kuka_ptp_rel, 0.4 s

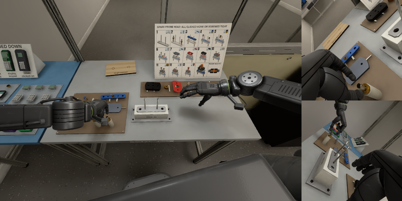R joints 109 95 -128 120 143 -38 -79, 389 -261 114, 16 39 -91, 36 83 42, 81, tips 13 -10 103, 18 89 104, 3 90 105, -11 90 102, -24 88 86. L joints 101 49 -117 139 41 -65 87, 411 109 92, 0 0 -100, -96 29 0, 10, tips 12 -23 105, 13 -55 105, 5 -37 62, -8 -34 55, -18 -33 50. Torso joints 740. Base. Head -13 53. Camera 124 -18 535, 58 -13 -80, -23 -97 0

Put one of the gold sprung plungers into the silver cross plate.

R: PTP_REL {A1 0.07, A2 0.12, A3 0.16, A4 0.10, A5 -0.19, A6 -0.14, A7 0.31}
L: PTP_REL {A1 -0.94, A2 -0.66, A3 -1.67, A4 -0.75, A5 -2.38, A6 0.68, A7 1.20}
L: GRIP(10.0)
SET_torso({t1 -1.0})
